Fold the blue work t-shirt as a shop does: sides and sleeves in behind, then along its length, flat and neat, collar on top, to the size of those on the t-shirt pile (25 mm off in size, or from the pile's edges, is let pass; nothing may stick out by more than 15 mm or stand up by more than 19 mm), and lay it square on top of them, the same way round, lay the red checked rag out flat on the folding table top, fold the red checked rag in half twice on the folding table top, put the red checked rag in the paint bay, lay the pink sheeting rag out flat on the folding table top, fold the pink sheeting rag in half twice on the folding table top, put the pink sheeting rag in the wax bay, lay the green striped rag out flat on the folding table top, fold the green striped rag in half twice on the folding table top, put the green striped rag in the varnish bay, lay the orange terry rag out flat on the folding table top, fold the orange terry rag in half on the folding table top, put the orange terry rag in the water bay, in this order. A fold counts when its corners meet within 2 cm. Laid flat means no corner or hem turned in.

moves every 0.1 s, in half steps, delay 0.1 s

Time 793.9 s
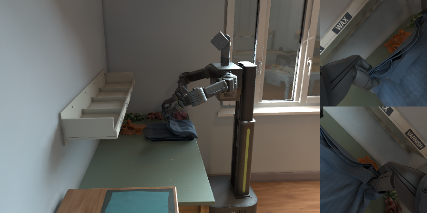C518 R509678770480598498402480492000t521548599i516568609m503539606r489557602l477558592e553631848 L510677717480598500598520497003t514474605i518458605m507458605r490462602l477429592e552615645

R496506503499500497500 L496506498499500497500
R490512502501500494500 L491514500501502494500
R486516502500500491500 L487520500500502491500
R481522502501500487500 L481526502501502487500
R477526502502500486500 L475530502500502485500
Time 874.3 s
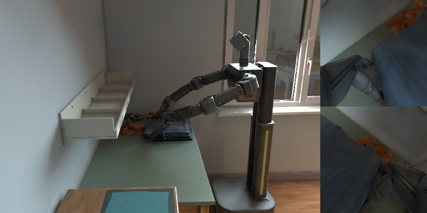C518 R491708782501599486400501499081t512490603i518589604m503589605r489590602l477588586e576636822 L491708706500599514599498513081t511510603i517411604m503410605r489410602l476412586e572634663

Lt503501500
R504498497 L503498504
Lt504501500
Lt505500500
Ri501500500
R503498499 Lt505500500
L503498504
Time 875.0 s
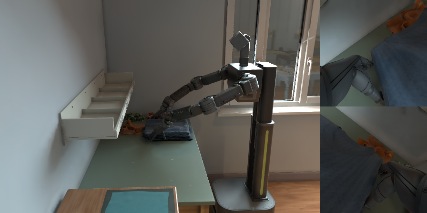C518 R491708781501599486400501499081t512490603i517589604m503589605r489590602l477588586e576636822 L491708707500599514599499513081t511510603i517411604m503410605r489410602l476412586e572634663

Lt505501500
Lt506500500i501501500
hold
Lt506500500
Rt501499500i502500500 Li501500500
L504498502
Lt505499500
Rt501500500
Lt506498500
Lt507498500i500501500
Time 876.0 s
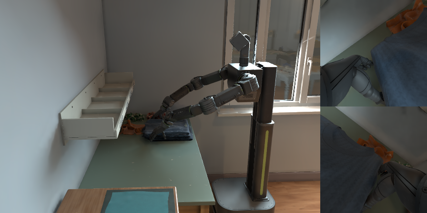C518 R491708781501599486400501499081t513489603i518588605m503589605r489590602l477588586e576636822 L492708707500599513599499512081t514509603i518412604m503410605r489410602l476412586e572634663

Ri501502499 Lt507498500i499500500
Lt506498500
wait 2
Lt504498500
Lt502498500
hold
Ri501503499
Lt504499500
Lt504499501
Lt503499500
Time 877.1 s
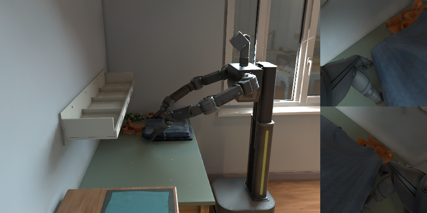C518 R491708781501599486400501499081t513489603i518590604m503589605r489590602l477588586e576636822 L492708707500599514599499512081t514507602i518411604m503410605r489410602l476412586e572634663

hold
Lt502499500
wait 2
Ri501500500
R502498496 L504498502
L503498504
hold
R504498495
L504498502
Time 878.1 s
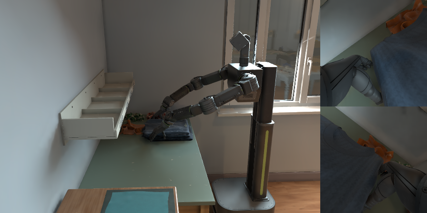C518 R491708781501599486400501499081t513489603i517589604m503589605r489590602l477588586e576636821 L492708707500599514599499512081t513507603i518411604m503410605r489410602l476412586e572634663

R507498494 L505498503
R511498496 L509498504
R514500498500500500500 L510498502500500500500
R516500499i502500500 L512498503
R519500498500502500500 L514498502
